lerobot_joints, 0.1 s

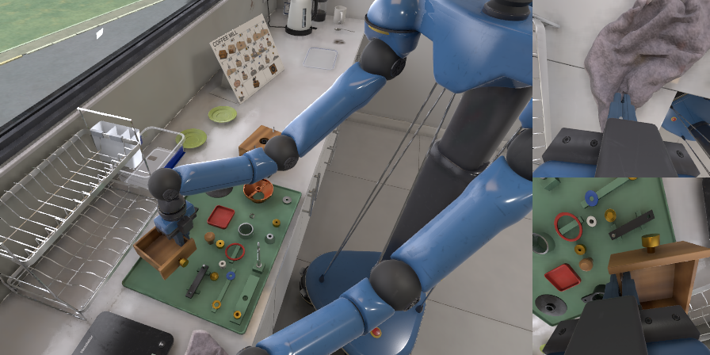R joints -2 52 53 0 -105 -113, 705 -190 963, 0 0 -100, 91 42 0, 9. L joints 1 47 50 0 -89 -47, 725 231 902, 15 0 -99, -71 -70 -11, 3. Torso joints 671. Base. Camera 749 371 1737, -34 -61 -71, -88 47 1
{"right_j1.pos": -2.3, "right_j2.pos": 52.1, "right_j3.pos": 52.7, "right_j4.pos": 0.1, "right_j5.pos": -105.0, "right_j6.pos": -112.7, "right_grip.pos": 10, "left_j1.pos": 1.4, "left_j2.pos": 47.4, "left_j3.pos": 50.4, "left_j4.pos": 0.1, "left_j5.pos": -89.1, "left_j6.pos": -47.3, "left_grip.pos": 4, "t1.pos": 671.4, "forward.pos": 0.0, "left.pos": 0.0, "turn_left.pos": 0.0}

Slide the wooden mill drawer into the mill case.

{"right_j1.pos": -2.3, "right_j2.pos": 51.9, "right_j3.pos": 53.1, "right_j4.pos": 0.1, "right_j5.pos": -105.0, "right_j6.pos": -112.7, "right_grip.pos": 0, "left_j1.pos": 1.5, "left_j2.pos": 47.3, "left_j3.pos": 50.6, "left_j4.pos": 0.1, "left_j5.pos": -89.3, "left_j6.pos": -47.3, "left_grip.pos": 46, "t1.pos": 671.4, "forward.pos": 0.0, "left.pos": 0.2, "turn_left.pos": 0.0}
